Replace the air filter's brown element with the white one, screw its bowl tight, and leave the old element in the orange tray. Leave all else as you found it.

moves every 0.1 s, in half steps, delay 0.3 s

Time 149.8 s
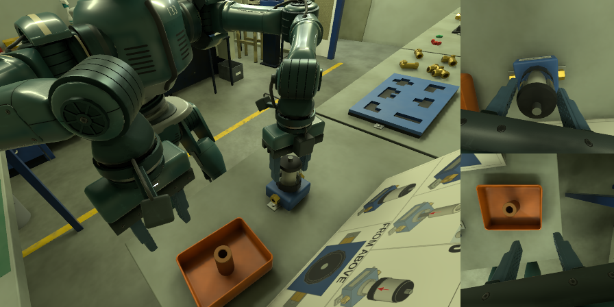C541 R471577299500600500431500428050e396531302 L526598341500600500589500546061e542538415

L500500500500456500500
hold
hold
L500500500500500500460
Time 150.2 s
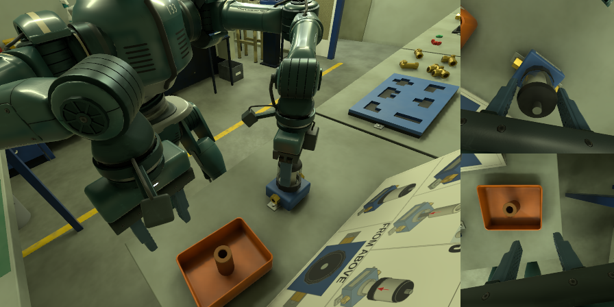C541 R471577299500600500430500428050e396530302 L525598341500600499539501592061e542537415

L500500500500500500460
L500500500500500500460
L500500500502500500490
L500500500502524500490
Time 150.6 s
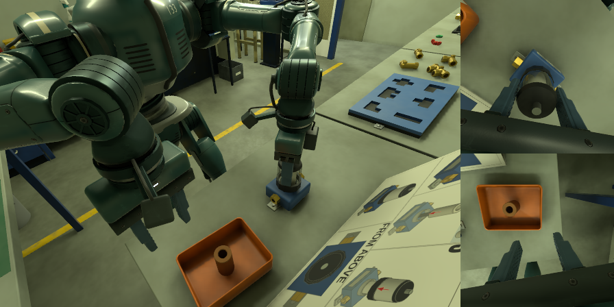C541 R471577299500600500430500428050e396530302 L525598341500600499537501593052e542537415

L500500500500568500490
L500500500500600500500
L500500500500610500500
L500500500500610500500
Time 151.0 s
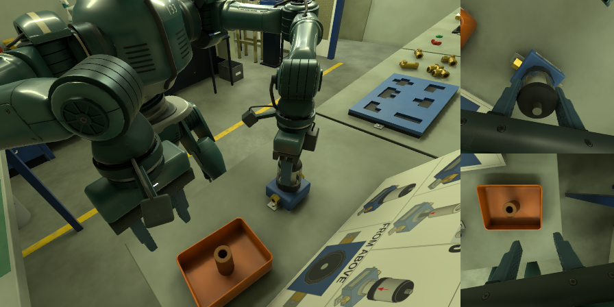C541 R471577299500600500430500428050e396530302 L525598341500600500548500587051e542538415

L500500500500612500500
L500500500498612500500
L500500500498612500500
L500500500500612500500
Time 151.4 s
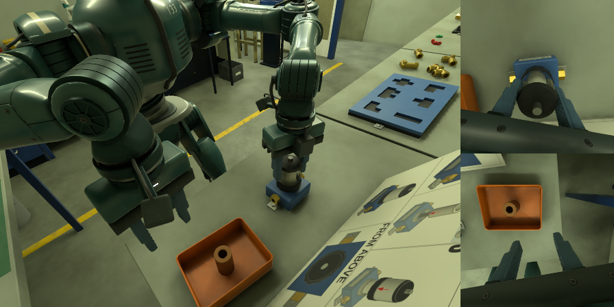C541 R471577299500600500430500428050e396530302 L525598341500600500596500527051e542538414

L500500500500612500500
L500500500500612502500
L500500500500610502500
L500500500500610502500
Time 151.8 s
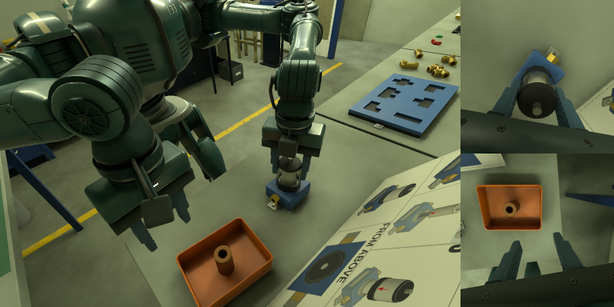C541 R471577299500600500431500428050e396530302 L525598341500600500585500448051e542538414

L500500500500612502500
L500500500500612502500
L500500500500612502500
L500500500500610502500
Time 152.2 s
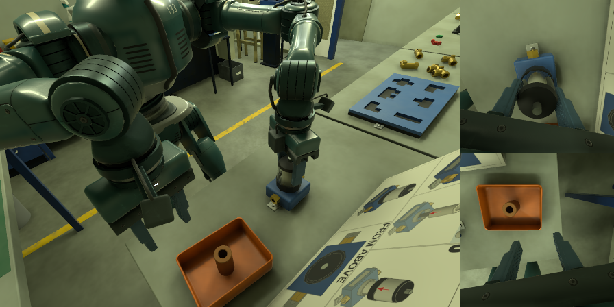C541 R471577299500600500431500428050e396530302 L526598341501600500522500402051e542538414

L500500500500610502500
L500500500500612502500
L500500500502614502500
L500500500502610502500
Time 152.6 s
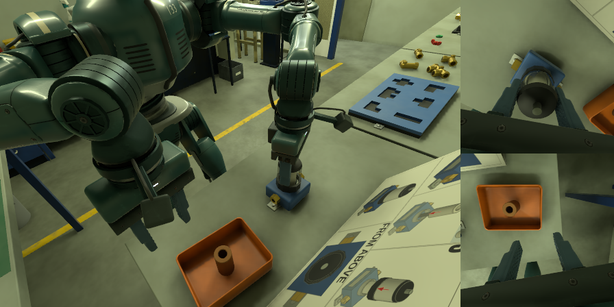C541 R471577299500600500431500428050e396530302 L525598341501600500445500417051e542538414

L500500502500610502500
L500500502500588502500
L500500500502542502500
L500500500502512502500
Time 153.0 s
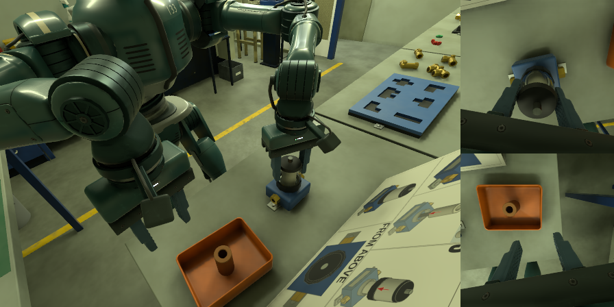C541 R471577299500600500431500428050e396530302 L525598341501600500401501484051e542538414

hold
hold
L500500502502500502510
hold
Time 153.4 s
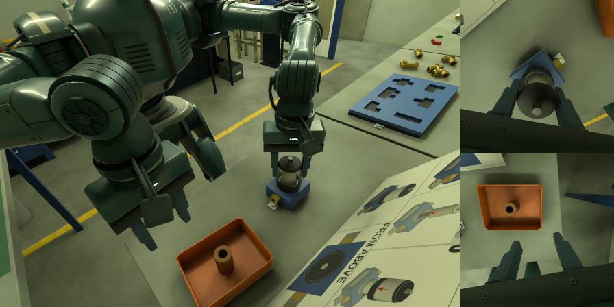C541 R471577299500600500431500428050e396530302 L525598341501600500401501513051e542538414

L500500500
L500500500500500500500
L500500500500476500500
L500500500500432500500
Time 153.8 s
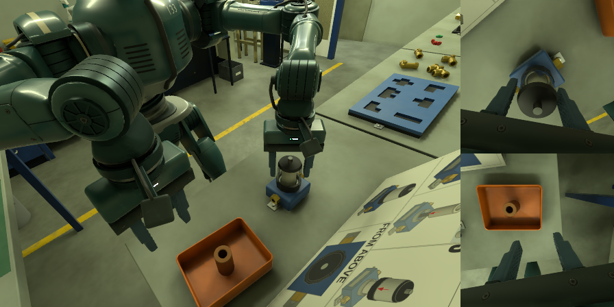C541 R471577299500600500431500428050e396530302 L526598341500600500401500513061e542538415

L500500500500400500500
L500500500500390500500
L500500500500390500500
L500500500500390500500
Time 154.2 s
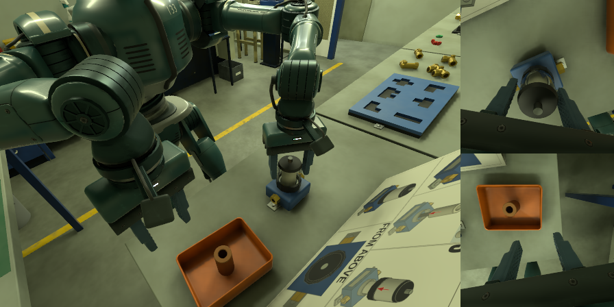C541 R471577299500600500431500428050e396530302 L526598341500600500402500481061e542538415

L500500500500390500500e500490498
L500500500500390500500
L500498500500388500500
L500498500500388500500
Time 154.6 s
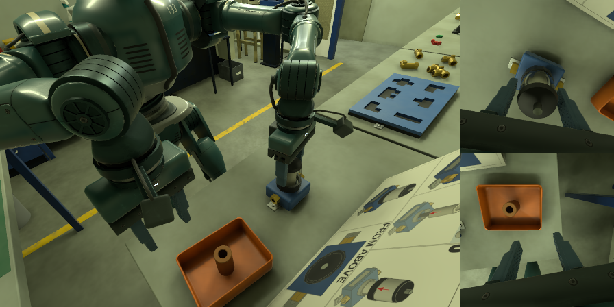C541 R471577299500600500430500428050e396531302 L526599341500600500454500411061e542538415

L500500500500390500500
L500502500502388500500
L498500500500388500500
L500500500500390500500
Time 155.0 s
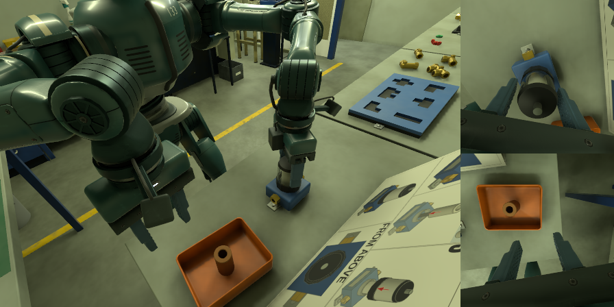C541 R471577299500600500431500428050e396531302 L526598341500600500532500405061e542537415

L500500500500388500500
L500500500500388500500
L500500500500390500500
L500500500500390500500
